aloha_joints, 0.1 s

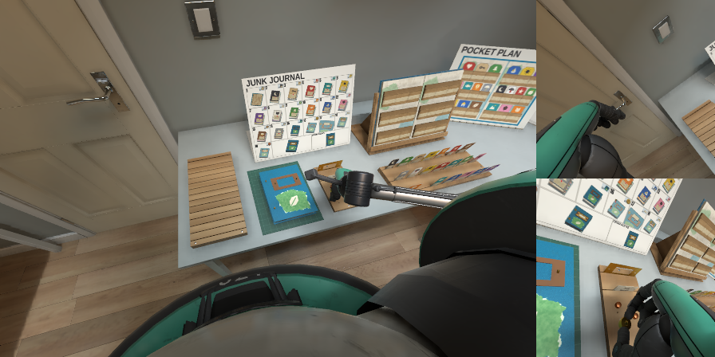R joints 0 72 -40 132 9 -77 99, 330 -303 42, 0 0 -100, 82 -58 0, 5, tips 18 32 106, 18 60 108, 6 45 63, -10 43 56, -22 41 51. L joints 104 70 -57 116 86 -102 43, 407 274 507, 0 0 -100, -100 0 0, 96, tips 15 12 123, 21 -106 124, 4 -106 125, -13 -107 122, -28 -104 102. Torso joints 358. Base. Head -14 54. Camera 83 -18 578, 54 -14 -83, -25 -97 1
[1.810, 1.218, -1.003, 2.017, 1.504, -1.775, 0.750, 1.00, 0.015, 0.012, 0.123, 0.021, -0.106, 0.124, 0.004, -0.106, 0.125, -0.013, -0.107, 0.122, -0.028, -0.104, 0.102, -0.002, 1.257, -0.706, 2.295, 0.153, -1.347, 1.735, 0.05, 0.018, 0.032, 0.106, 0.018, 0.060, 0.108, 0.006, 0.045, 0.063, -0.010, 0.043, 0.056, -0.022, 0.041, 0.051, 0.358, 0.000, 0.000, 0.000, -0.249, 0.947]

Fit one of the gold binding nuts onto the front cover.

[1.809, 1.218, -1.003, 2.017, 1.504, -1.775, 0.750, 1.00, 0.015, 0.012, 0.123, 0.021, -0.106, 0.124, 0.004, -0.106, 0.125, -0.013, -0.107, 0.122, -0.028, -0.104, 0.102, 0.009, 1.260, -0.733, 2.308, 0.129, -1.260, 1.622, 0.00, 0.018, 0.037, 0.104, 0.019, 0.053, 0.105, 0.007, 0.045, 0.063, -0.010, 0.043, 0.056, -0.021, 0.040, 0.052, 0.358, 0.000, 0.000, 0.000, -0.249, 0.947]
